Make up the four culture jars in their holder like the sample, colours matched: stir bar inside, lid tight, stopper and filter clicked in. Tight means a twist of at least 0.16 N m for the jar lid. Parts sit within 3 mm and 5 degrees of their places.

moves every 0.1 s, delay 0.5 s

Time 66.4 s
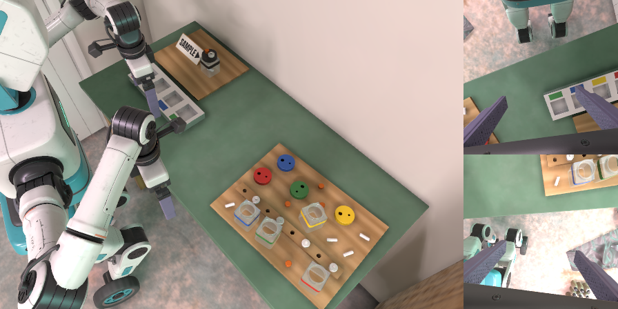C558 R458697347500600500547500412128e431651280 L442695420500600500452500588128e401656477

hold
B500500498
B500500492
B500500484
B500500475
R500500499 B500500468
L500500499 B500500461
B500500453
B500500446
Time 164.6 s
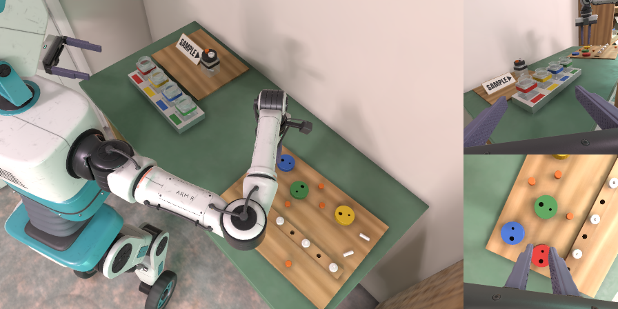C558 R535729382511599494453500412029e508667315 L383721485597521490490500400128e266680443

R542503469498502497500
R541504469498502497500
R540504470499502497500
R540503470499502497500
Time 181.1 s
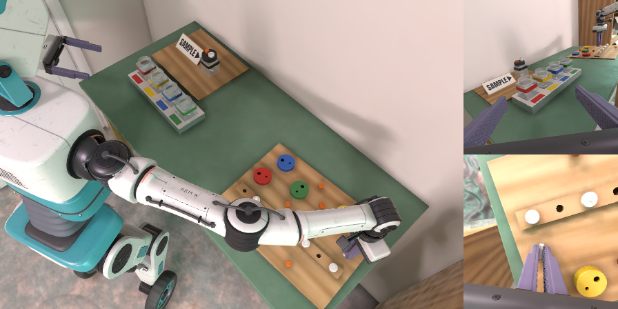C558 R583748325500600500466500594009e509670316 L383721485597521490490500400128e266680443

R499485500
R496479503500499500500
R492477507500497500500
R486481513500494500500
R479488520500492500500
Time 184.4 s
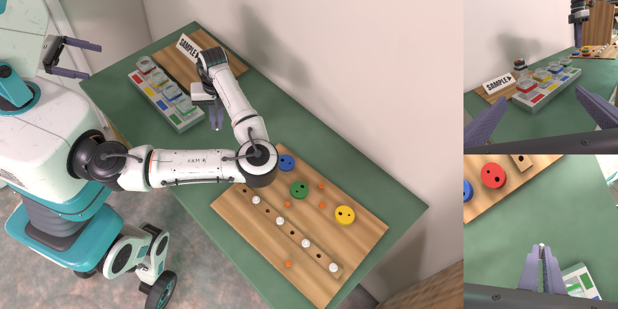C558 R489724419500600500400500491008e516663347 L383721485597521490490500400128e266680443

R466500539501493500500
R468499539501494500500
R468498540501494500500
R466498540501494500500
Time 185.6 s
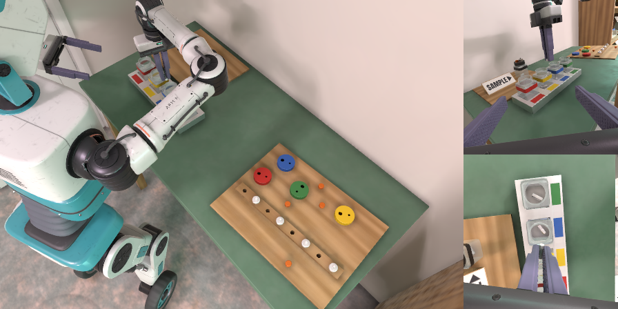C558 R444722470500600499410500456008e489658407 L383721485597521490490500400128e266680443

R486502520502497500500
R492505513
R497507507501499500500
R499508503
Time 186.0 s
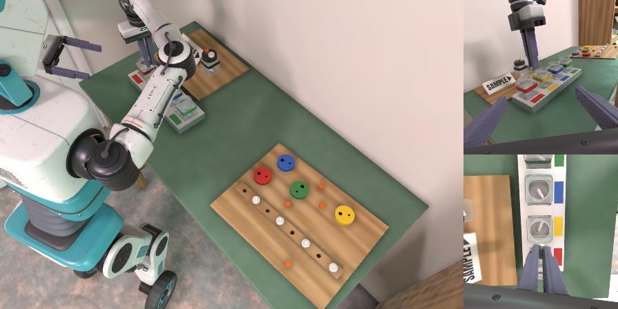C558 R429723486500600499414499448008e468659420 L383721485597521490490500400128e266680443

R501505501501500500500
hold
hold
hold
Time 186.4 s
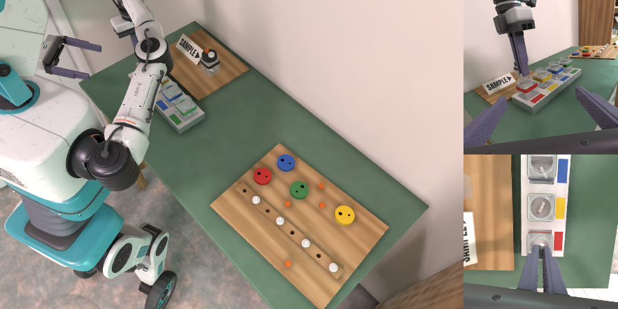C558 R423725494500600499416500445008e452661425 L383721485597521490490500400128e266680443

R500500500500500500509
hold
hold
hold
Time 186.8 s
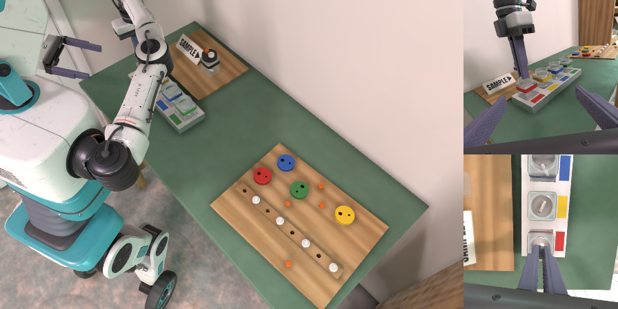C558 R423726494500600500416500445008e453662425 L383721485597521490490500400128e266680443

hold
hold
hold
R500494499500500500504
R501489497500499500507
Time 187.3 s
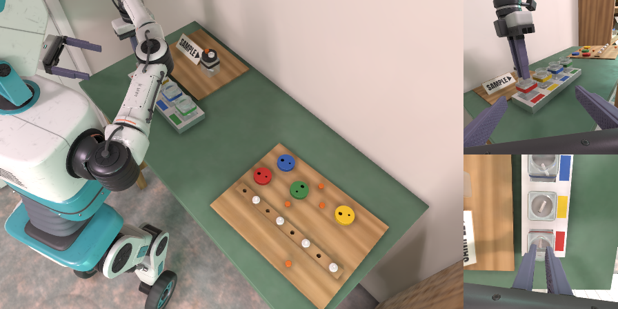C558 R423726494500600500416500445017e453662425 L383721485597521490490500400128e266680443

R506490491500497500500
R512494484500494500510
R519497477500491500500
R525499470499489500505
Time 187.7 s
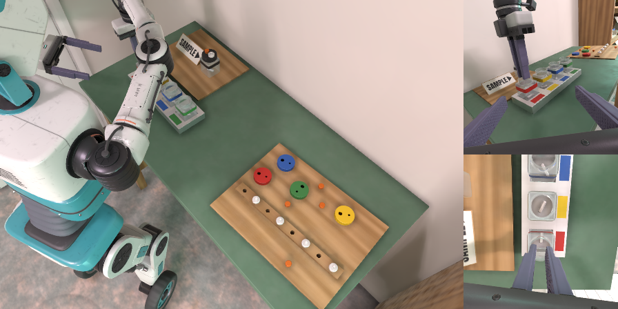C558 R423726494500600500416500445017e453662425 L383721485597521490490500400128e266680443

R528499464499487500500
R530498461499485501504
R531500460499485501500e544497470
R532502460499485500504
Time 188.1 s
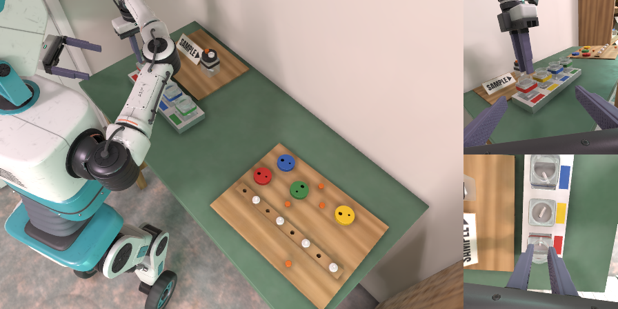C558 R426723490500600501419500441027e460659423 L383721485597521490490500400128e266680443

R531502459499485500500
R530501458499485500505
R531502458498485500500
R532502458498485500504
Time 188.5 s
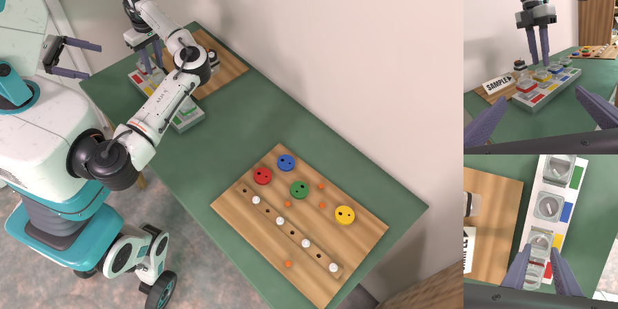C558 R437722475500600501432501427036e480659413 L383721485597521490490500400128e266680443

R534501460499485500500
R535501462499485500503
R534501463499486500500
R534502464499487500503
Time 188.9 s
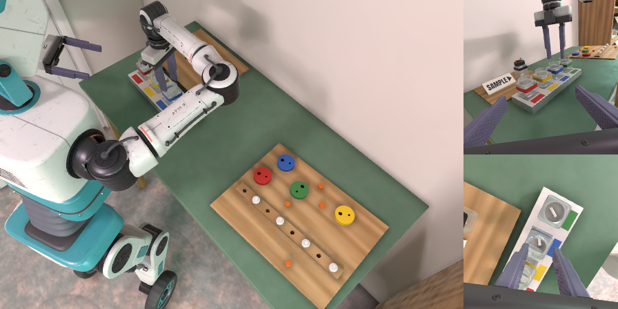C558 R451723458500600501450501413045e498658398 L383721485597521490490500400128e266680443

R535503465499487499500
R536503465499488499500
R538503467499489500500
R539503469499489500504
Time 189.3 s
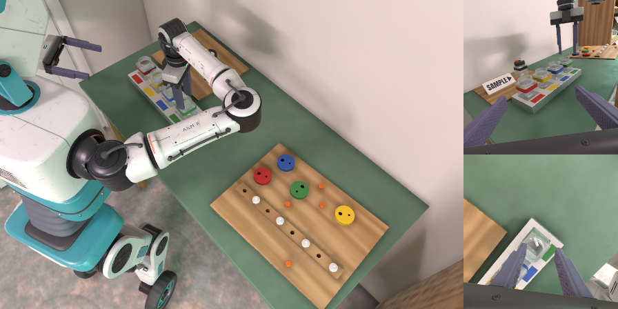C558 R465723440500600501471501404052e510661379 L383721485597521490490500400128e266680443

R539504470499490500500
R538505471499490499500
R539506471499491499500
R540506472499491500504
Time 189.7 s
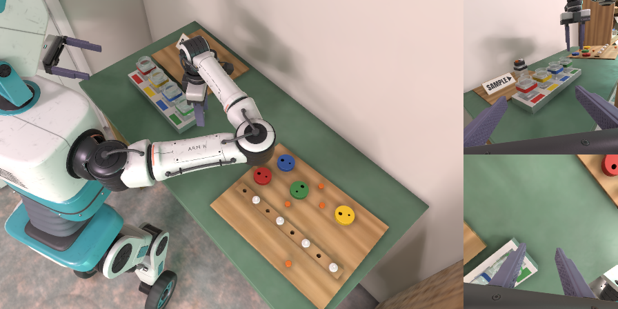C558 R481724425500600501490501400055e515663358 L383721485597521490490500400128e266680443

R540506472500491500500
R541506472500491499500
R541507472500491499500
R541508472499491499503
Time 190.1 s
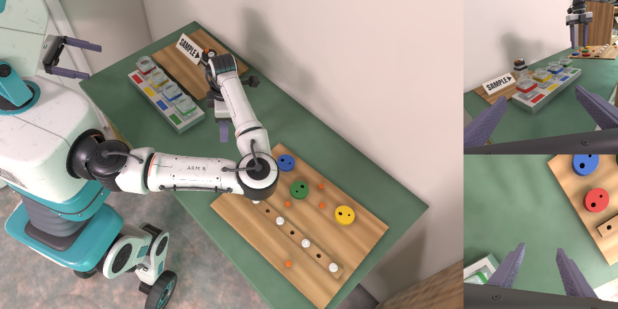C558 R498726412500600500506500400059e515666339 L383721485597521490490500400128e266680443

R541508472499491499500
R540507472500491500500
R540505471500491500500e494504487
R540503472500491499503e496504491
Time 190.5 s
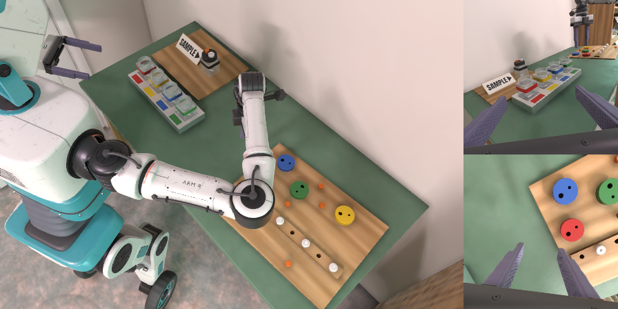C558 R516728399499600500520501402063e512668324 L383721485597521490490500400128e266680443

R537503475500491499500e497502495
R532505478500493499500e499499497
R523512484499495499500e500500499
R514517491499497499500e500500500
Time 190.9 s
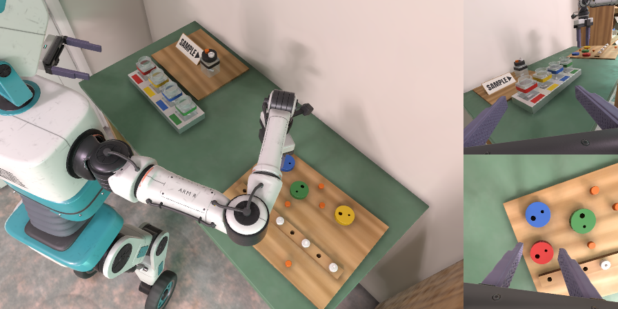C558 R533732387499600500533500406066e509668316 L383721485597521490490500400128e266680443

R506516496500498499500e500501500
R502512498
R500510499
R500508501
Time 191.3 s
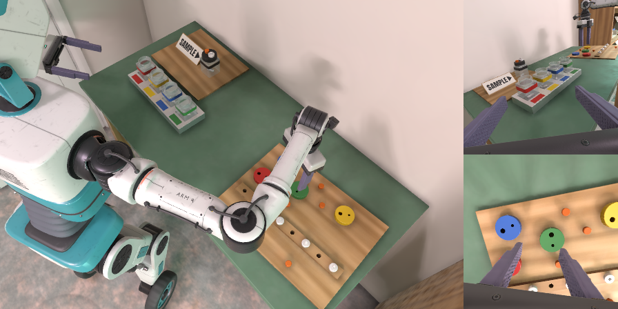C558 R550734376499600501545501410069e508669314 L383721485597521490490500400128e266680443

hold
hold
R500500500
hold
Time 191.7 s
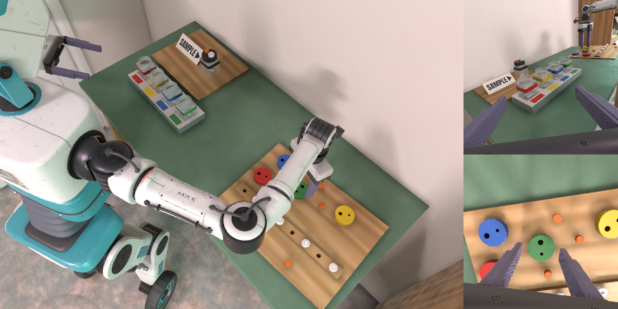C558 R553740373500600500548500412069e508669314 L383721485597521490490500400128e266681443

hold
R500503499
R500506498
R500508499
R501509500
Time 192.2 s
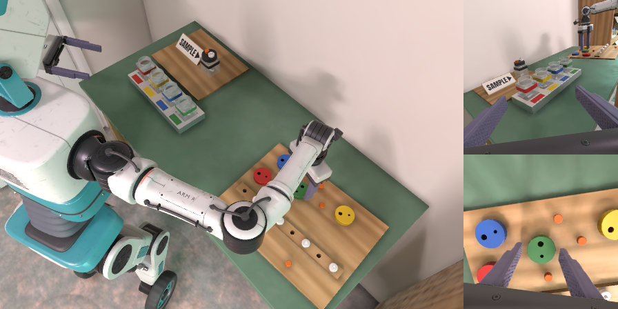C558 R553742374500600500548500412069e508669314 L383721485597521490490500400128e266681443

R501508500
R500507500
hold
R500501500
hold
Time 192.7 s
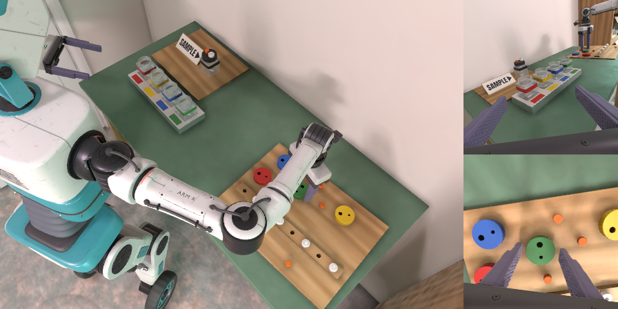C558 R553744373500600500547500412069e508669314 L383721485597521490490500400128e266681443

hold
R500500500500500500497
hold
hold
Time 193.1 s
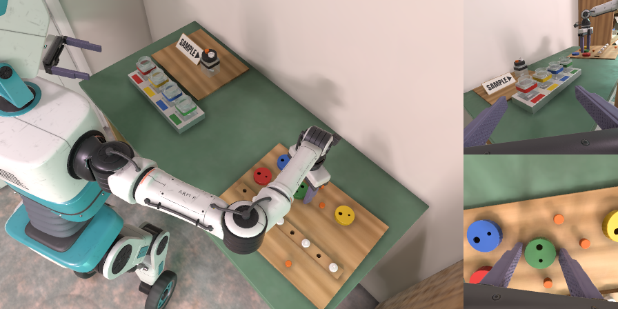C558 R554747373500600500547500412069e508669314 L383721485597521490490500400128e266681443

hold
R500500500500500500497
hold
R500500500500500500497
hold
R500500500500500500497
hold
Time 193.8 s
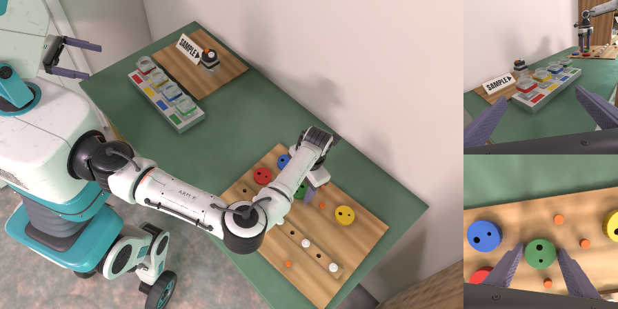C558 R554747373500600500547500412063e508669314 L383721485597521490490500400128e266681443

R500500500500500500497
hold
hold
hold
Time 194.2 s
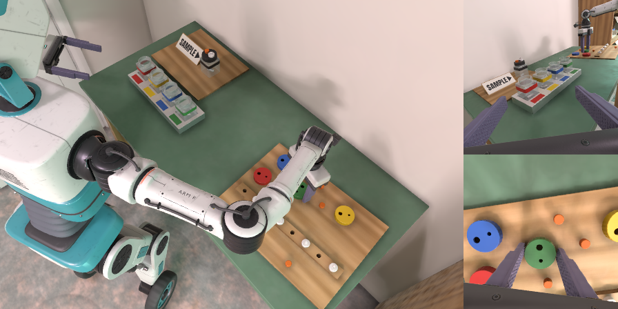C558 R554747373500600500548500412057e508669314 L383721485597521490490500400128e266681443

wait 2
R500492500
R499484500
R496479502500499500500
R492478505500497500500
R486481510499493500500
R480486515499490500500
R474490521500487500500
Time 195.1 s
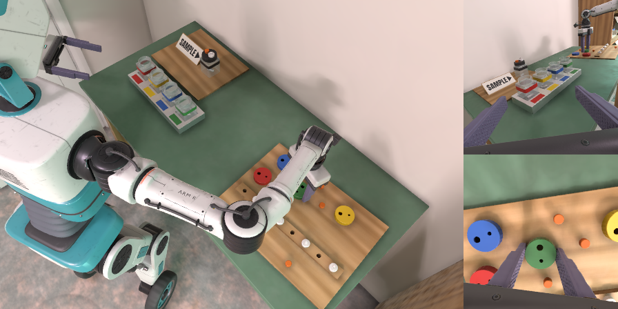C558 R554746373500600500548500412056e508669314 L383721485597521490490500400128e266681443

R468492525500484501500
R464492527500483501500
R463492528500483501500
R464493528500482501500
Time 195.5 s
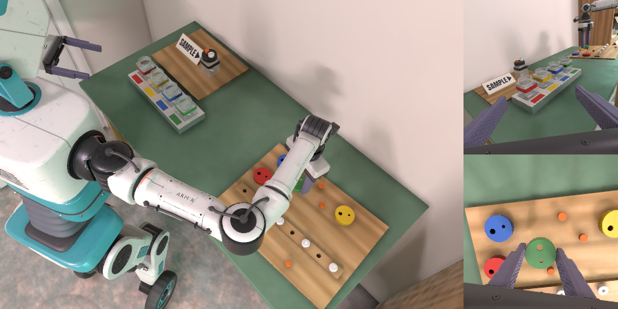C558 R550737375500600500552500415056e507669313 L383721485597521490490500400128e266681443

R465494529500482500500
R465494529500483500500
R465492529500483501500
R465491529500483501500
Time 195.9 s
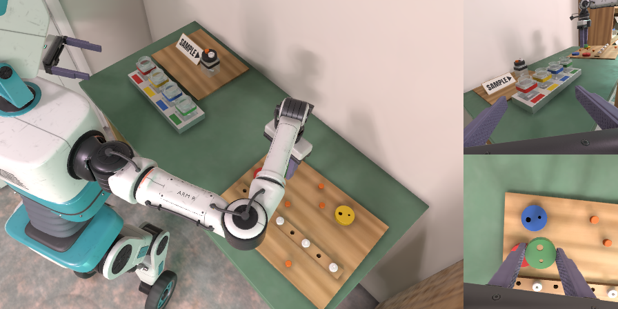C558 R535733387501600500572499431056e509669317 L383721485597521490490500400128e266681443

R464491528500483501500e507496528 Le500501500
R463491528500482501500
R464491529501482500500
R464493528501483500500
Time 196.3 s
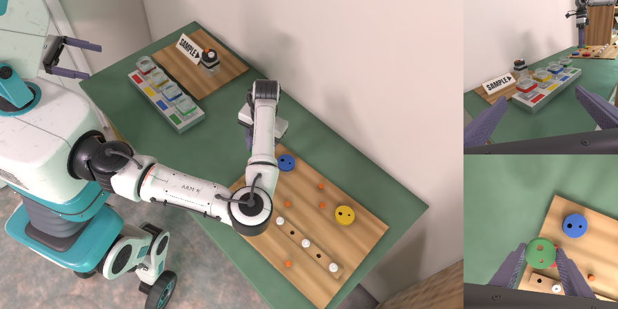C558 R521730398501600500586499450056e512669324 L383721485597521490490500400128e266681443

R465494527500483501500
R464494529500483501500
R464494531500483500500
R463495532500483500500
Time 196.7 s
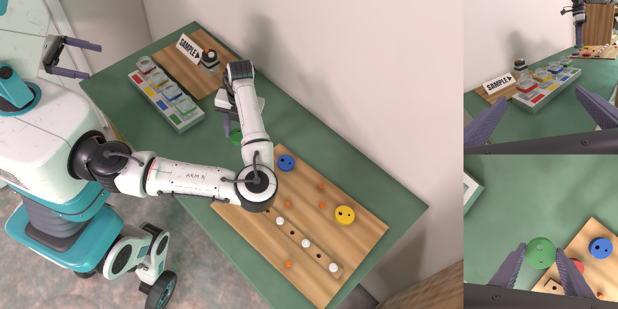C558 R505726410500600500597500474056e515668337 L383721485597521490490500400128e266681443

R464496533500484501500e491494544
R466499533501485501500
R469500532501486500500
R474501527501489500500
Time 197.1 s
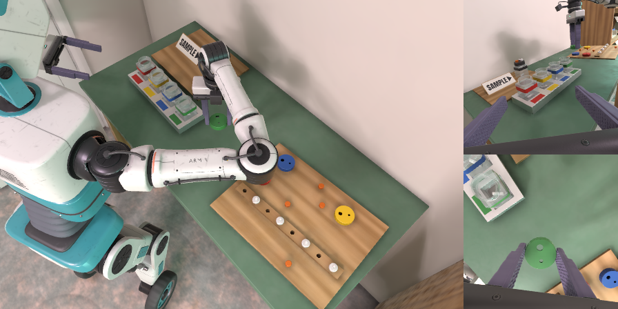C558 R489723423500600500600500500056e516667354 L383721485597521490490500400128e266681443

R480501522501491500500
R486503514500494500500
R491506508500497500500
R496507503
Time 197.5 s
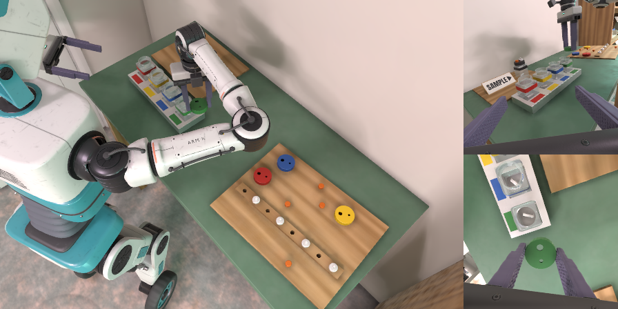C558 R474721437500600499597500525056e512665373 L383721485597521490490500400128e266681443

R498506500501499501500
R499505499
R499504499
hold
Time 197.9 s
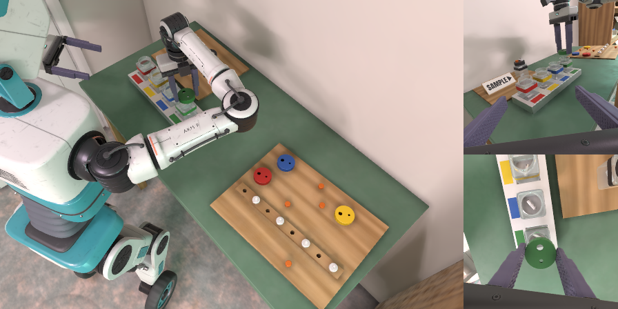C558 R464722446500600499592500538056e506665386 L383721485597521490490500400128e266681443

hold
hold
R500502500
R500503500
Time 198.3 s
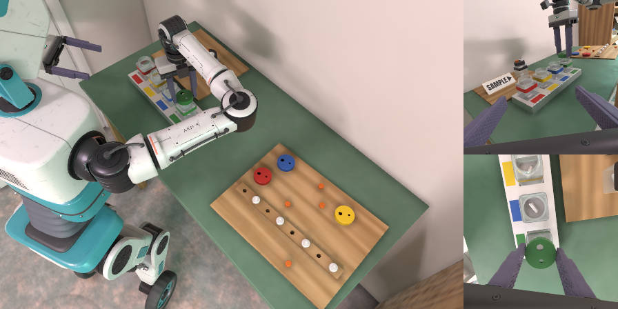C558 R463725447500600500592500540056e506667386 L383721485597521490490500400128e266681443

R500504500
R500504500
R500505500
R500504500
R500502500
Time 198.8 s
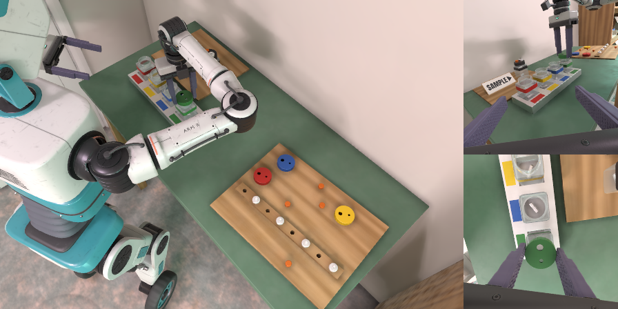C558 R463726447500600500592500540056e506667386 L383721485597521490490500400128e266681443

hold
hold
R500501500500507500500
R500501500500516500500
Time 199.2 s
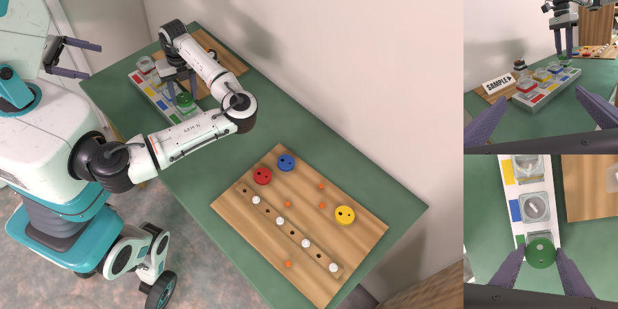C558 R463728447500600500592500540056e506668386 L383721485597521490490500400128e266681443

R500501501500523500500
R500501501500529500500
R500501501500533500500
R500501501500535500500
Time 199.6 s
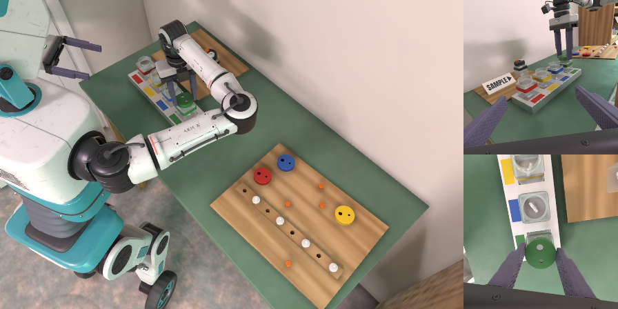C558 R463728447500600500592500539056e506668386 L383721485597521490490500400128e266681443

R500502501500536500500
R500502501500536500500
R500502501500535500500e500497500
R500502501500535500500
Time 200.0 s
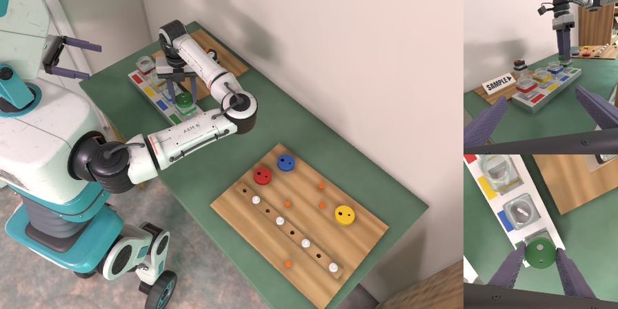C558 R463728447500600500600500502056e506668386 L383721485597521490490500400128e266681443

R500502501500535500500
R500502500500533500500
R500502500501527500500
R500502500501520500500
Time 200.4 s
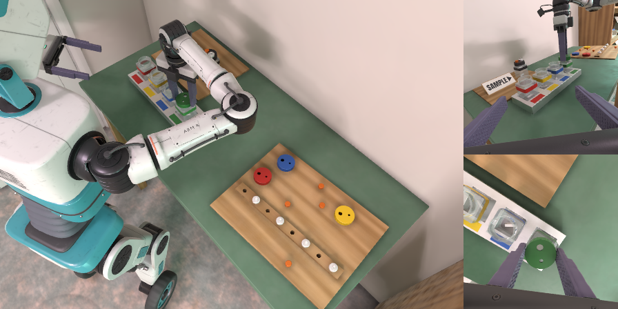C558 R463728447500600500587500450056e506669386 L383721485597521490490500400128e266681443

R500502500500511501500
hold
R499502501500500500500
hold
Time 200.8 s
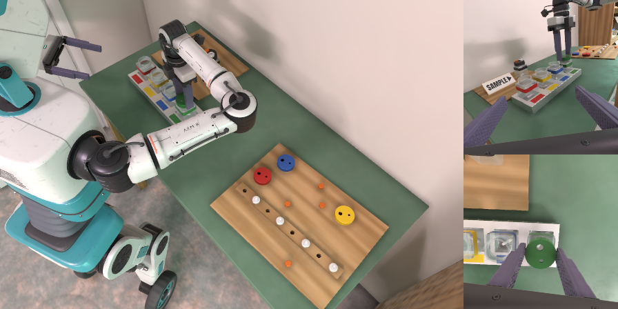C558 R463728447500600500552499415056e506668386 L383721485597521490490500400128e266681443

R500502501500500500500
R500502500500506500500
R499501500500513500500
R499501500500521500500
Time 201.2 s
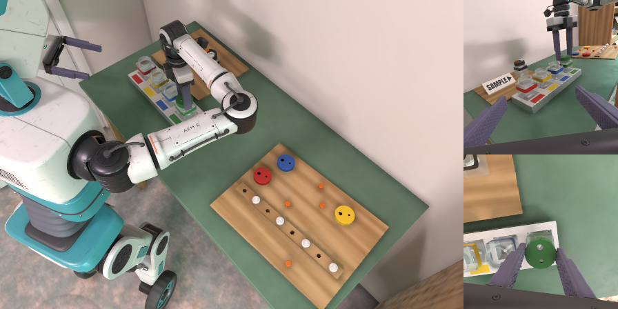C558 R463728447500600500539500408056e506668386 L383721485597521490490500400128e266681443

R500501500500527500500
R500501500500531500500
R499501500501534501500
R500502500501534500500e501498498
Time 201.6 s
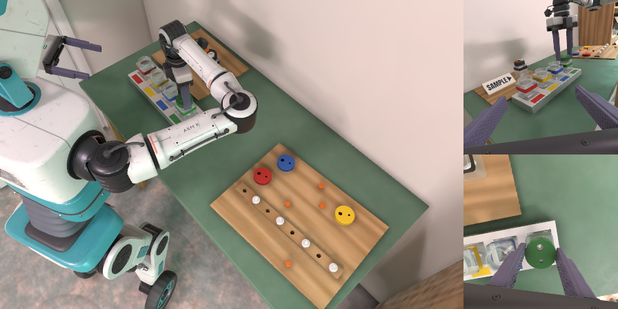C558 R463728447500600500533500406056e506668386 L383721485597521490490500400128e266681443

R500502500500534500500e500496500
R500502500500534500500
R500502500500534500500
R500502500500534500500
